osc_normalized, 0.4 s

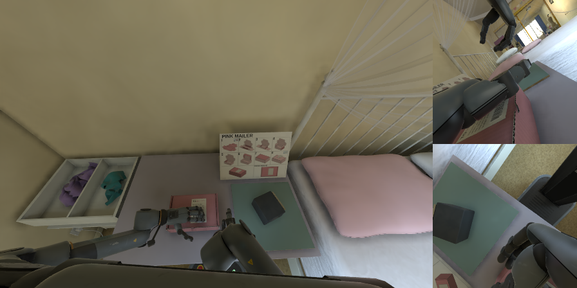R 294 -45 968, 90 -5 -44, -44 -20 -87, 31, tips 15 13 124, 25 61 125, 6 60 124, -14 62 121. L 311 130 821, 8 -46 -88, -26 85 -47, 20, tips 101 -69 63, 29 -103 125, 6 -107 125, -18 -104 121. Base. Head 3 48. Camera 129 4 1597, 67 3 -74, 5 -100 0

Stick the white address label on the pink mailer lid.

[0.000, 0.000, 0.000, 0.000, 0.000, 0.000, 0.35, 0.000, 0.000, 0.000, 0.000, 0.000, 0.000, 0.000, 0.000, 0.000, 0.000, 0.000, 0.000, 0.000, -0.001, -0.025, 0.000, 0.000, 0.000, 0.58, 0.000, 0.000, 0.000, 0.000, 0.000, 0.000, 0.000, 0.000, 0.000, 0.000, 0.000, 0.000, 0.000, 0.000, 0.000, 0.000, 0.000]
